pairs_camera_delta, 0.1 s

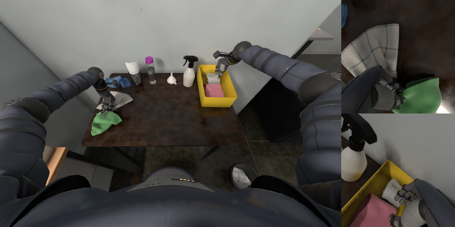R 304 -248 724, 1 60 80, 0 -80 60, 30, tips 15 24 124, 21 70 125, 4 69 125, -13 70 122, -28 71 110. L -384 -14 700, -16 98 11, -13 8 -99, 3, tips 14 -34 126, 22 -53 127, 3 -51 127, -13 -47 122, -28 -50 109. Base. Head 0 57. Camera 1300, 0 -54 -84

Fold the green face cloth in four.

R: position x=+0 y=+0 z=+0 grip=+1 thumb thumb_x=+0 thumb_y=+0 thumb_z=+0 index index_x=+0 index_y=+0 index_z=+0 middle middle_x=+0 middle_y=+0 middle_z=+0 ring ring_x=+0 ring_y=+0 ring_z=+0 little little_x=+0 little_y=+0 little_z=+0 | L: position x=+0 y=+0 z=+0 grip=-3 thumb thumb_x=+2 thumb_y=-25 thumb_z=-8 index index_x=-2 index_y=+13 index_z=-4 middle middle_x=+1 middle_y=+8 middle_z=-4 ring ring_x=+0 ring_y=+1 ring_z=+0 little little_x=+0 little_y=+1 little_z=+0
